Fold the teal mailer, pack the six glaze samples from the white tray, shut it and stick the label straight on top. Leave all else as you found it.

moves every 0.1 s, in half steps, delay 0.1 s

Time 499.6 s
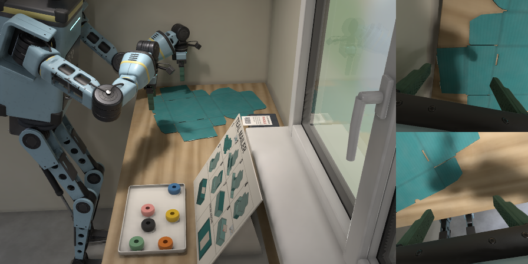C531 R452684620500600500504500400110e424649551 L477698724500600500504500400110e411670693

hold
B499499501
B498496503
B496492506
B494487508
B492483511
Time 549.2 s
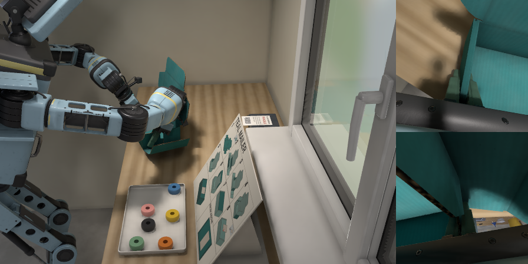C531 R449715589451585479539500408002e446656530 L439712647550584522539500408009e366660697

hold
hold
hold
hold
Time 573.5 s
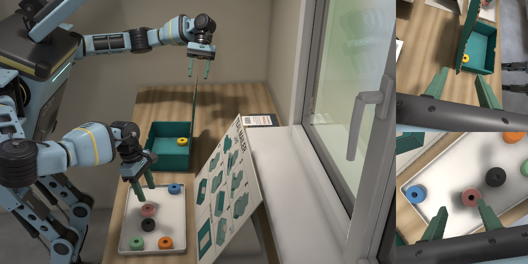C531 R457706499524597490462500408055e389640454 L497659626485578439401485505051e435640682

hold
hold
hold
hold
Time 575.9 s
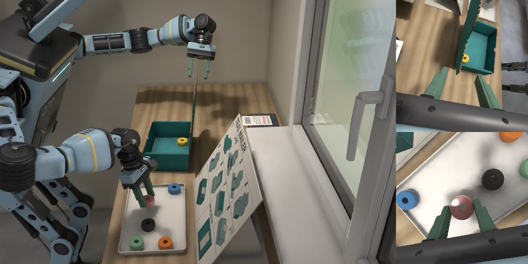C531 R458707500524597491462500407042e388642453 L497659626485578439401485505051e435640682

R507446616498478501500e569482545
R508452618498478501500e573484554
R514460619500482500500e576486565
R525464621502484499500e578486575
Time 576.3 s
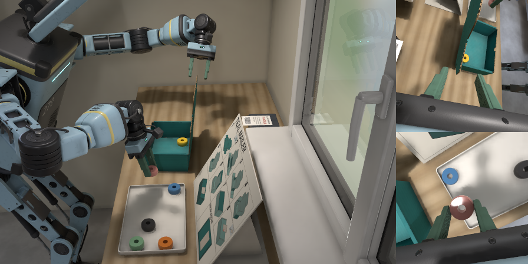C531 R459695525525597493477499403042e401637462 L497659626485578439401485505051e435640682

R536476623501486502500e580492588
R544486620500488500500e575496599
R550490619502490499500e564496601
R548494617502492499500e556498607
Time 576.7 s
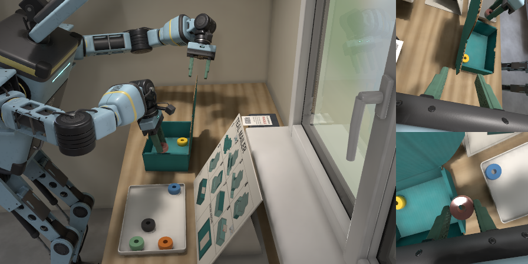C531 R468691551525597496487499401042e418635481 L497659626485578439401485505051e435640682

R548494617502492499500e548500613
R546502614501492497500e538502612
R537536589501494497500
R523572559500496500500
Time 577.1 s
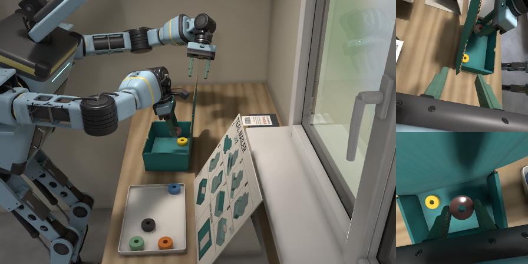C531 R478691576525597498492500400042e429635505 L497659626485578439401485505051e435640682

R514596527
R505604507
R501588497e494542502
R499562496
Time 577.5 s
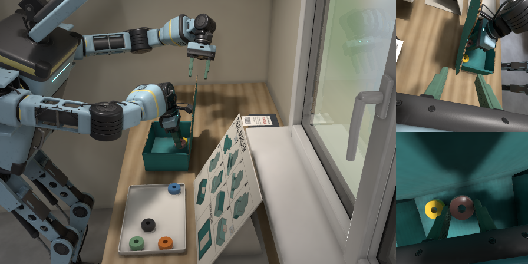C531 R480711581525597498493500400042e430646515 L497659626485578439401485505051e435640682

R501530497
hold
hold
hold
R500504500500500500514
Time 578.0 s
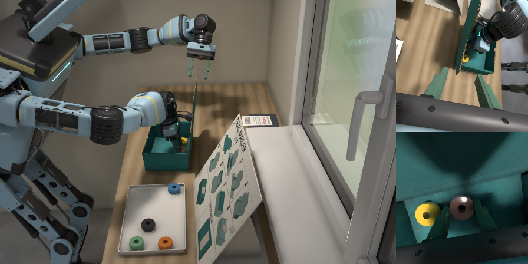C531 R480716581525597498493500400042e430649515 L497659626485578439401485505051e435640682

R500504500500500500513
hold
hold
R500474500
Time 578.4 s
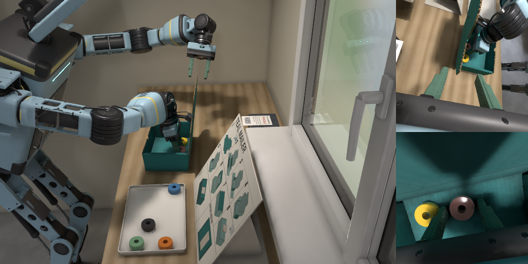C531 R480717581525597498494500400055e430649515 L497659626485578439401485505051e435640682

R500428500
R501394497e505442487
R497390492e503438483
R487412467e496452462
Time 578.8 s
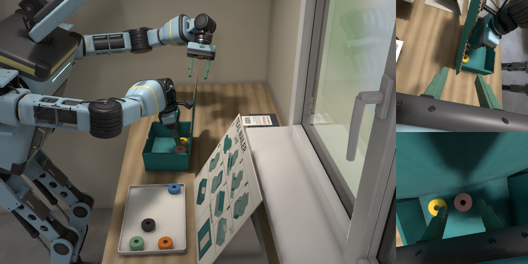C531 R480700581526597498494500400055e430643514 L497659626485578439401485505051e435640682

R476450426500502500500e484474424
R468482396500504500500e471488397
R463500385500504500500e460498389
R462502383500504500500e452500395
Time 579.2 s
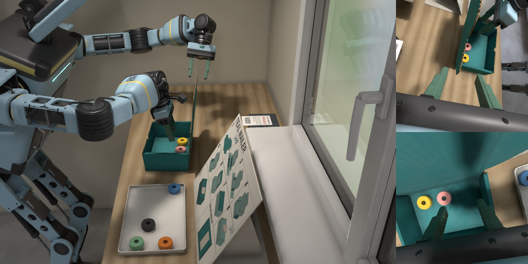C531 R474691564526597498492500400055e427636499 L497659626485578439401485505051e435640682

R459504383499504503500e443502396
R462502383500506500500e435500401
R464512384498506501500e431504409
R471516384498506501500e426504417
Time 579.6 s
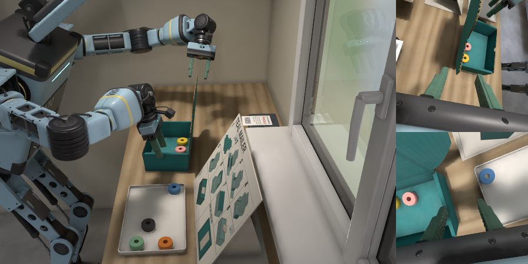C531 R466691539526596497488500401055e415636476 L497659626485578439401485505051e435640682

R479524384499506503500e425508425
R486528384501506502500e424510435
R490530383500506500500e426510444
R491532385500508500500e426508451
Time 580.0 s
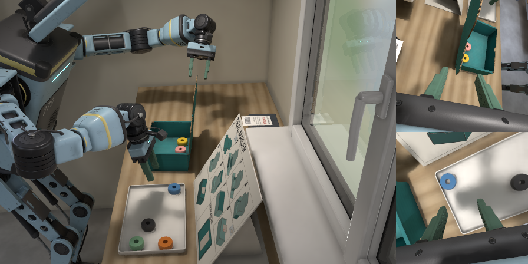C531 R461697514525597496484500401055e399637460 L497659626485578439401485505051e435640682

R491536385500508500500e432506461
R493536384498508501500
R492536382498508501500
R496524409499506498500
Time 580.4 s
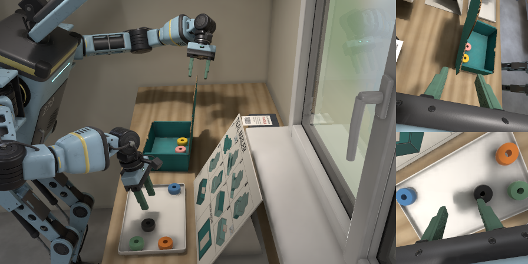C531 R460704489524597495478500402055e384639451 L497659626485578439401485505051e435640682

R498510455
hold
hold
hold
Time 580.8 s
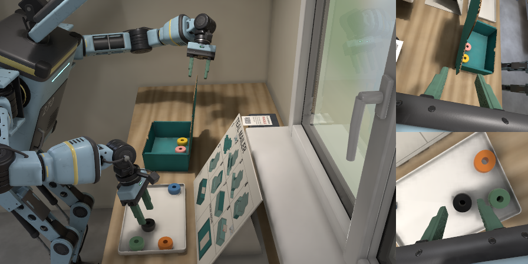C531 R459707480525597494477500403055e377640448 L497659626485578439401485505051e435640682

hold
R500520500
R501538502
R501544502
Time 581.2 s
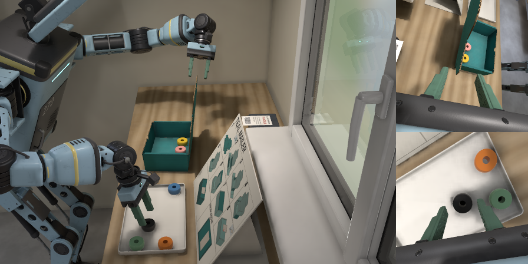C531 R459709480525597494477500403055e378640448 L497659626485578439401485505051e435640682

R502540499
R501524497
hold
hold
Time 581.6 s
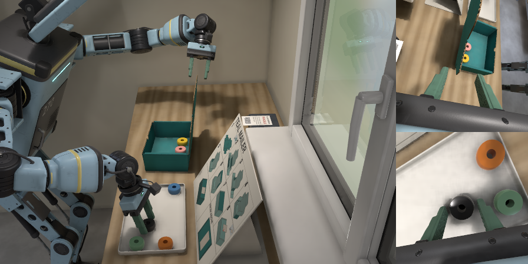C531 R459716480525597494477500403055e379643449 L497659626485578439401485505051e435640682

hold
hold
R500500500500500500481
hold
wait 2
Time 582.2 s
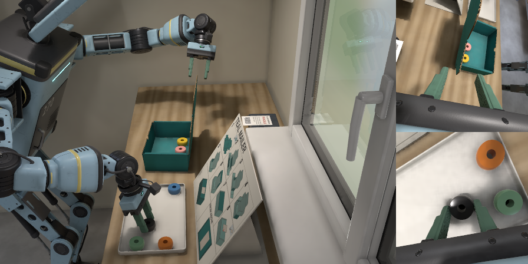C531 R459716480525597494477500403043e379643449 L497659626485578439401485505051e435640682

hold
R500500500500500500492
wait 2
R501466512
R500434529
R505430567500496500500e526476509
R505450603501492502500e552482523
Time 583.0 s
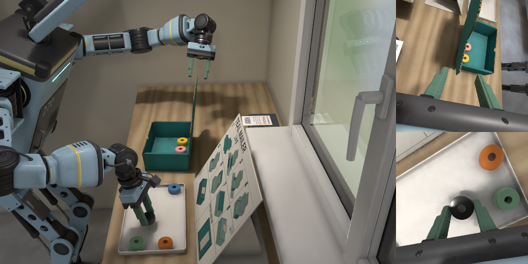C531 R460709482525597494477500403042e379641449 L497659626485578439401485505051e435640682

R509460620501492502500e566490533
R509462622500492500500e570496539
R507462624500492500500e576490547
R510464624500492500500e580488557
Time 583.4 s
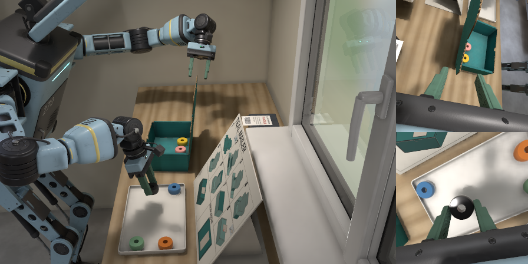C531 R461699506525597495482500402042e392638455 L497659626485578439401485505051e435640682

R517468624500492500500e582488567
R526472623500492500500e583490579
R536482621500494500500e579494587
R547488618502494499500e574496597
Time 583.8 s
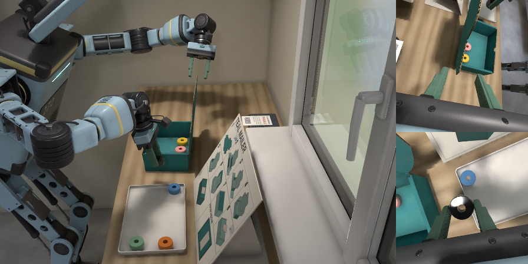C531 R465692533525597496488500401042e410636470 L497659626485578439401485505051e436640682

R551492618502494499500e566496603
R550500611500494500500
R540532587500494500500
R528568556
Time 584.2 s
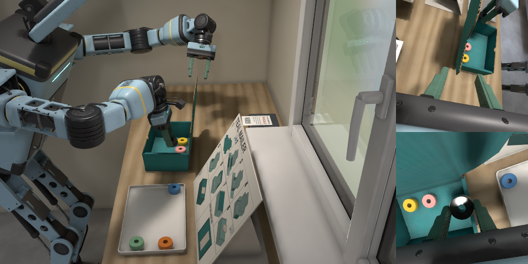C531 R475691558525597498492500400042e424635492 L497659626485578439401485505051e435640682

R516594523
R506602505e499548513
R501586497
R499560496
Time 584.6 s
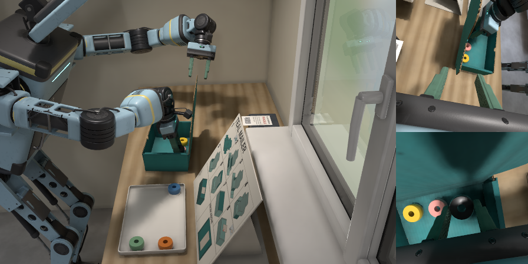C531 R479708566525597498494500400042e427645501 L497659626485578439401485505051e435640682

R499532498
hold
hold
hold
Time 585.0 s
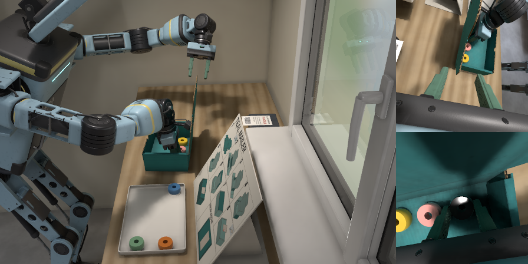C531 R479716566525597498494500400042e427649501 L497659626485578439401485505051e435640682

R499502498500500500514
R499502498500500500513
R502500499
hold
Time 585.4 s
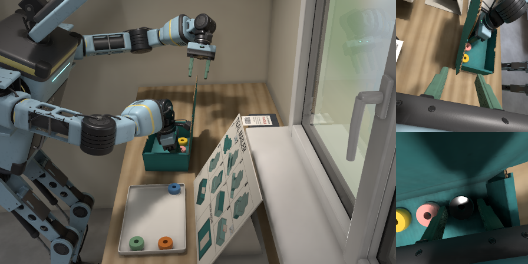C531 R479716566525597498494500400055e427649501 L497659626485578439401485505051e435640682

R500472500
R500424500
R497390495e501440484
R490386485500502500500e498436479
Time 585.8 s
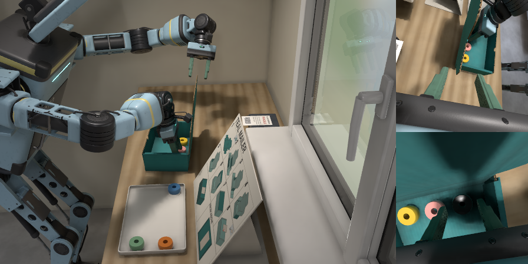C531 R479706566526597498494500400055e427646500 L497659626485578439401485505051e435640682

R475414459500506500500e486452454
R451458422500512500500e466478419
R437490393500516500500e448494395
R432500382500518500500e435498394
